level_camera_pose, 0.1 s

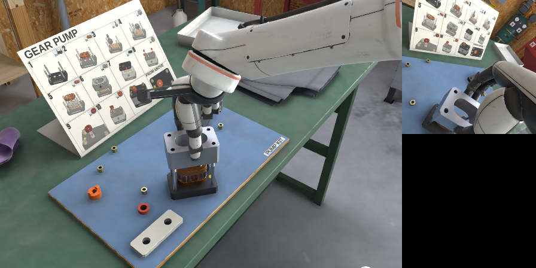R -25 546 635, 1 100 -1, -22 1 98, 64, tips 21 23 177, 33 108 178, 9 108 178, -14 60 80, -31 60 72. Base. Camera 708, 0 64 77, 100 0 0
R494637409501600499478501598064t500500500i500500500m500500500r500500500l500500500 B500500500

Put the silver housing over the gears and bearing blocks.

R494638409501600500478501598049t502532494i498484497m500484495l501499500
